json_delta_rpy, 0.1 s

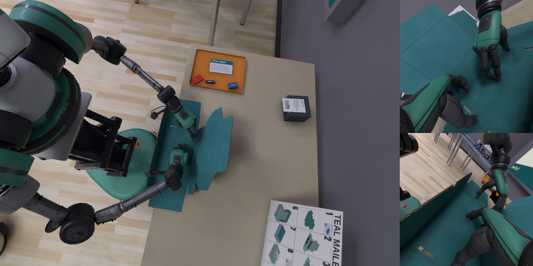R 446 -27 794, 2 5 -100, -8 100 5, 96, tips 15 -17 120, 24 104 125, 6 106 125, -10 40 66, -21 39 60. L 467 123 813, 12 -9 -99, -85 51 -15, 62, tips 15 -8 124, 24 -86 125, 6 -84 125, -10 -40 66, -21 -39 60. Base. Camera 538 -208 1756, -1 33 -94, 98 17 5

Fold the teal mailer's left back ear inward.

{"left": {"grip": 0.65}}
